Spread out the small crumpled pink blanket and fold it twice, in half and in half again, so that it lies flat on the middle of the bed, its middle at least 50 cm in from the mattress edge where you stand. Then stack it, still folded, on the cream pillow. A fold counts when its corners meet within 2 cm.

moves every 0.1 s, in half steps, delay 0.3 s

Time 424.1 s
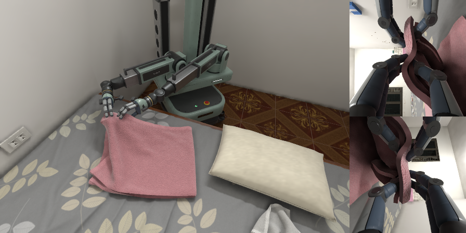C547 R414658399531501405503400500002t500488646i512507647m488506648e416657471 L429659397427501432503600498000t500511646i512494647m488493647e490657458

R500492500t500498500i500502500m500503500
hold
Rt500501500m500499500 L504496500
R500496500m500499500 L506496500
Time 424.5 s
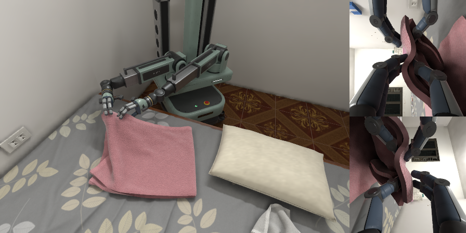C547 R414657399531501405503400500016t500483645i512516646m488515646e416656471 L429659397427501432503600498000t500511646i512494647m488493647e490657458

R498498500 L510498498
L510498498
R498498500t500501500 L510498498
R498496500 L508496498
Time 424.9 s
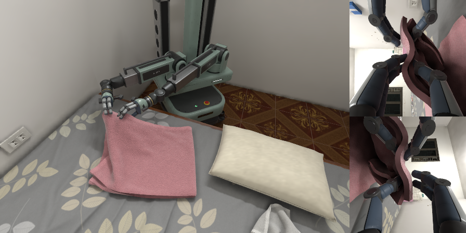C547 R414656399531501405503400500017t500482645i512516646m488516646e416655471 L430658397427501432503600498000t500511646i512494647m488493647e491657458

R498496500t500501500 L508496498
R498498500t500501500 L508496498
R498498500t500501500 L510498498
R496498500t500501500 L510496498
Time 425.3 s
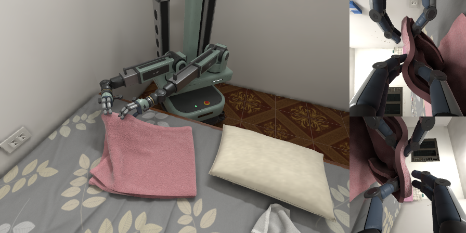C547 R414656399531500405503400501016t500483645i512516646m488516646e416655471 L431658397427501432503600498000t500511646i512494647m488493647e492657457

L510496498
L508496498
hold
R500498500 L504498500
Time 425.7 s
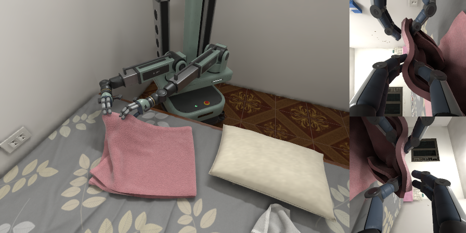C547 R413656399531500405503400501015t500483645i512516646m488516646e415655471 L433658396427501432503600498000t500511646i512494647m488493647e493657457

hold
hold
R500498500498500502500t500505500i500495500m500496500
R500500500
R502504498498500504500t500505500m500496500
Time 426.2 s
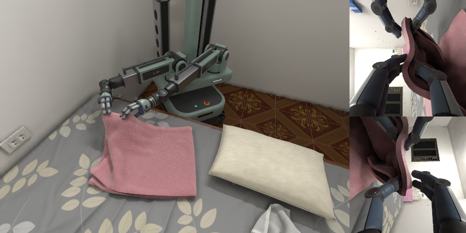C547 R413656399531500405503400501015t500484646i512516646m488516646e415655471 L433658396427501432503600498000t500511646i512494647m488493647e494657457

R502504498t500505500i500495500m500495500
R502504498498500504500t500506500i500495500
R500504500t500506500i500495500m500495500 L500498500
Rt500507499i500494500m500495500
